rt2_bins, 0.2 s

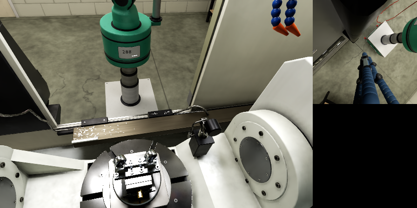R 313 518 348, 11 -29 -95, 0 -96 30, 12. Camera 1226 -85 957, -62 18 -77, 20 98 6

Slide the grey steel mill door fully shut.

0 157 141 138 117 119 132 231
